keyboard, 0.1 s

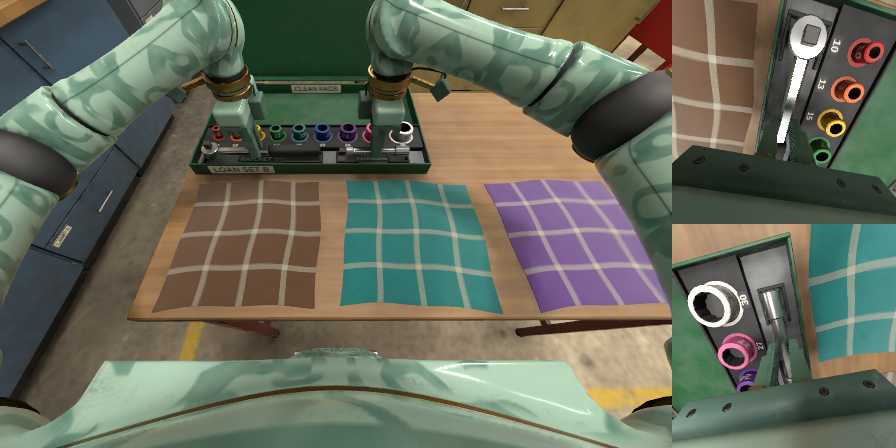R 85 334 378, 0 100 0, 2 0 -100, 15. L -171 336 378, 0 100 1, -1 -1 100, 16. Base. Head 0 60. Camera 382, 0 87 50, 100 0 0

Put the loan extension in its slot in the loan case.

R> f1 x15 L> s1 x15
